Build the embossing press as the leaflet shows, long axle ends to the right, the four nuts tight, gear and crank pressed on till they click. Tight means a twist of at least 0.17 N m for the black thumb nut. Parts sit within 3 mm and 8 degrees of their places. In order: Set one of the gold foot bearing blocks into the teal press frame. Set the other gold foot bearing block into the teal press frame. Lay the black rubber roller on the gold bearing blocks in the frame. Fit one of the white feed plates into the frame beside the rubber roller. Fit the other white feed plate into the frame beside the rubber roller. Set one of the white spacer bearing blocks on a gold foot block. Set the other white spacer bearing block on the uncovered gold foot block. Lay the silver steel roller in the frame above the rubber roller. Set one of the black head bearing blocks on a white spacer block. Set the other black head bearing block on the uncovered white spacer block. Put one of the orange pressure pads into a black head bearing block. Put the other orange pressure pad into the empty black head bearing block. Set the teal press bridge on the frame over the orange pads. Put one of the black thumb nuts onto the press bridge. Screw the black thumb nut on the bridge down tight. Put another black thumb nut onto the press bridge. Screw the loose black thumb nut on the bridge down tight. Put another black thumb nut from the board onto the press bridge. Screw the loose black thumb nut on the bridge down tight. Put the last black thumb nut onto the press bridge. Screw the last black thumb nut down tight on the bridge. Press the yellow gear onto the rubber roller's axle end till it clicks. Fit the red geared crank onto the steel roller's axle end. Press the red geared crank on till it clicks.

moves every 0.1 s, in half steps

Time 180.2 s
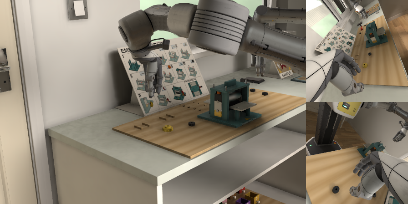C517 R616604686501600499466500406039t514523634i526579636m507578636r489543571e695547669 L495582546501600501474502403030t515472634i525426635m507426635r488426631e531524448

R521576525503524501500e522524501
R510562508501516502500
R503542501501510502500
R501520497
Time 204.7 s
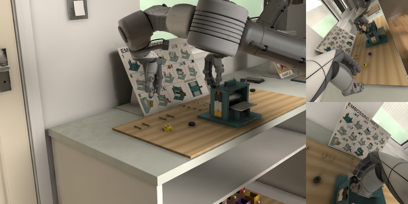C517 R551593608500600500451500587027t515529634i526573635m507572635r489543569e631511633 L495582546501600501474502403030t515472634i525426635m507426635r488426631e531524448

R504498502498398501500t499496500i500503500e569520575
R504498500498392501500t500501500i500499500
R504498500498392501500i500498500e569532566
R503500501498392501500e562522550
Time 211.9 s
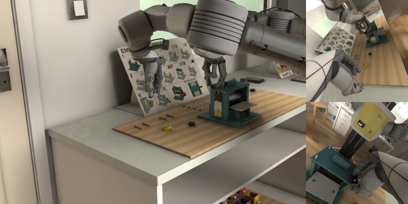C517 R552593607500600499570499429022t515531634i526569635m506569635r489543571e617544631 L495582546501600501474502403030t515472634i525426635m507426635r488426631e531524448

Rt500500499i500498500m500499500
Rt501509498i499497499m500498499r500500499
R503500501503516498500t502521494i498492497m500493497r500500497
R504498500502542499500t503531489i498487495m500488494
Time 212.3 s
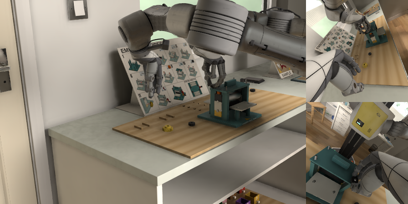C517 R551594607501600501564500423016t516533634i525566634m506566634r489544570e617544631 L495582546501600501474502403030t515472634i525426635m507426635r488426631e531524448

R504498500501570502500t503531488i498487495m500488495r500500497e545494553
R507498500501592502500t503530488r500500497
R507498500500604500500t503528489i498488496r500500497e581486575
R505498501498606501500t502527490r500500497
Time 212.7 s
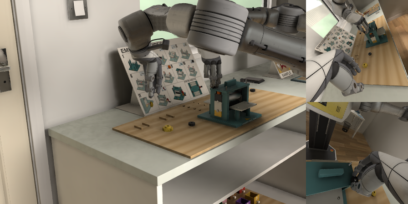C517 R551594607501600502500502400015t516535633i526565634m507566634r489544566e630541645 L495582546501600501474502403030t515472634i525426635m507426635r488426631e531524448

R504498500498606501500t502525491i498490497m499490496r500501497e586462556
R503498498498608501500t502522492m499491496r500501497e580436537
R503498498498600504500t501520493i498491497m499492497r500501497
R503498498498588504500t501518494i498492497m500493497r500501497e547408493
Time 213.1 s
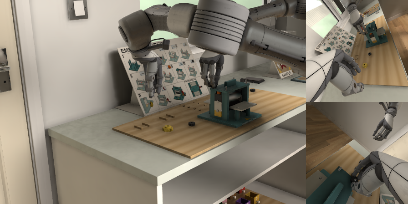C517 R551594607502600500431501428015t516535633i526566635m506566634r489545562e647528653 L495582546501600501474502403030t515472634i525426635m507426635r488426631e531524448

R502500499499580503500t501516495
R502498499499572503500t501516495i499493498m500494498r500501499
R503498498499566503500t501517495m500495498r500501499e502422455
R505500497500560500500t501517494e501482490
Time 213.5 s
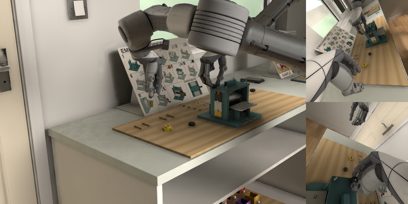C517 R551593607502600500404502473015t516535634i526565635m506566634r489546560e650507645 L495582546501600501474502403030t515472634i525426635m507426635r488426631e531524448

R505502497500568500500t501517495e498538524
R503502498499588503500t500516495
R503500498499600503500t500516495i498492497m500493497
R501500497501604502500t500515495
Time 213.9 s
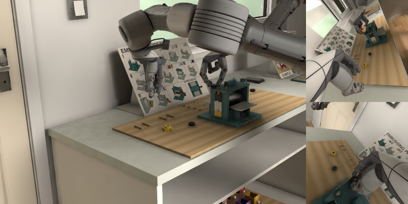C517 R551593608500600498408501539015t516536633i526566635m506566634r489546560e647511646 L495582546501600501474501403030t515472634i525426635m507426635r488426631e531524448

R499500498503606501500t500515495e428482436
R499500498502608499500t500516494
R502500499502598499500t501518494e427486422
R503500498502580499500t501519493m500493497
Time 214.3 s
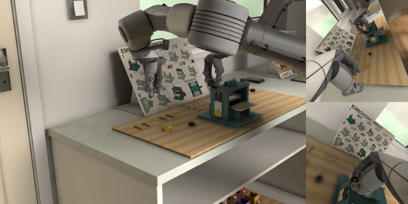C517 R551593608499600498459501591015t516535633i526566634m506566634r489546560e633508632 L495582546501600501474502403030t515472634i525426635m507426635r488426631e531524448

R503500498502556499500t501520493i498491497m500492497
R504500500502528499500t501519493
Rt500519494i498490497
Rt500519494
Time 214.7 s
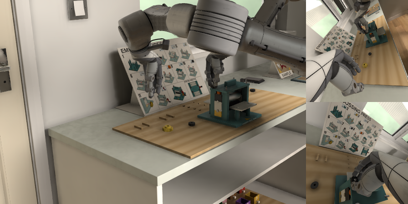C517 R551593608499600499477501597014t516536633i525566635m506566634r489546560e628507626 L495582546501600501474502403030t515472634i525426635m507426635r488426631e531524448

Rt500519494
R503500501502502499500t500510497i499494498m500495498
R503498501502508499500t500501500i500499500m500499500
R503498501499498498500t500499500i500501500m500501500
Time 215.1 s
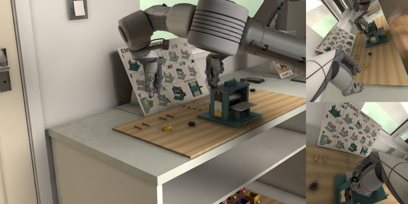C517 R551593608499600500480500598015t516535634i526566635m506566634r489546560e627507625 L495582546501600501474502403030t515472634i525426635m507426635r488426631e531524448

R503498501499468498500
R504498502500436500500t500500499i500501500m500501500e537502543
R504500502500412500500t500500499i500501500m500502500
R503500501500398500500t500498499i500503500m500504500e568520576
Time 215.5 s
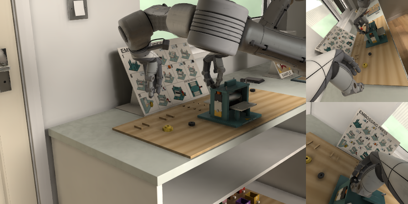C517 R551593608501600500441501581019t516533633i526568635m506568635r489546560e635508634 L495582546501600501474502403030t515472634i525426635m507426635r488426631e531524448

R504500502498392501500
R504500502498390501500m500502500e570528568
R505498501498390501500t500499501i500502500m500501500r500499504
R504496500497400502500t500498501m501501500r500499506e537494520
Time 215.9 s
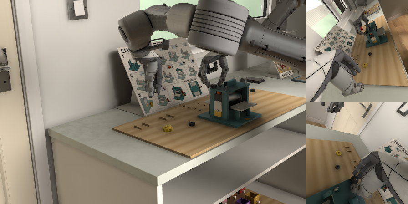C517 R551594608502600501401502512024t515531633i526571635m506571634r489546561e649512647 L495582546501600501474502403030t515472634i525426635m507426635r488426631e531524448

R503496501497418502500i500502500r500497507
R499496503497430502500m501501501r500499506
R499496503498434501500m500501501r500499505e498548524
R502498499498430501500t500499500e495616554
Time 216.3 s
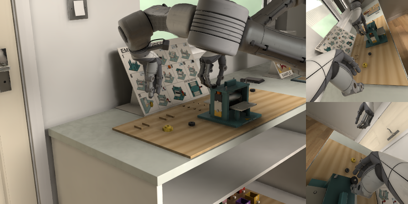C517 R551593607501600501413501451027t515529634i526572635m507572635r489544570e651513649 L495582546501600501474502403030t515472634i525426635m507426635r488426631e531524448

R505500501500424500500e485648553
R506498503500414500500r500500501
R504500500499402498500
R502498496499394498500
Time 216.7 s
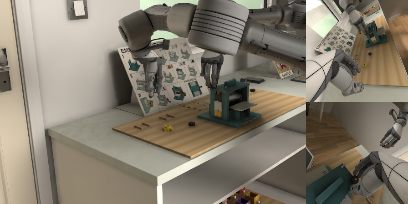C517 R551594608500600501454501411028t515529634i526573635m507573635r489544571e645539655 L495582546501600501474501403030t515472634i525426635m507426635r488426631e531524448

R502500496499394498500
R503500498501392497500e401526426
R503500501502392496500e401500410
R502498499502400496500t500502501i500498501m500497500
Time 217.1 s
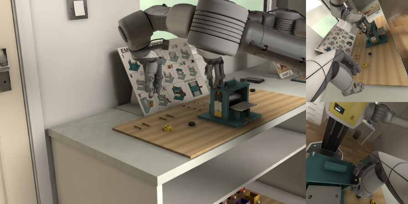C517 R552594607499600499533500406028t515529634i526573635m507573635r489544571e626545642 L495582546501600501474501403030t515472634i525426635m507426635r488426631e531524448

R501498497503416498500t500503501i500496501m500495500e427498418
R502498499503442498500t501504500i500495500m500495500e454484437
R504498500503474498500t501505500i500494500m500495500
Rt500504499i500497499m500498499
